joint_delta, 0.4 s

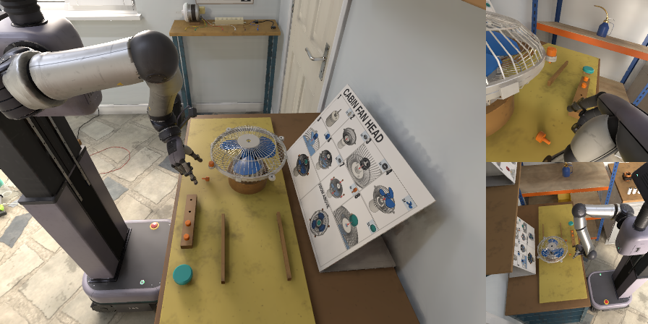R joints 106 4 39 123 73 89 48, 382 -96 59, 57 -6 -82, -10 -99 0, 55, tips 13 -7 104, 15 87 105, 5 36 69, -8 34 55. Torso joints 846. Base. Camera 484 -657 630, 4 72 -69, 100 -5 1

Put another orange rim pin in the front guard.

R499501500497503500500499t500504500i497498500m501501493r500500500
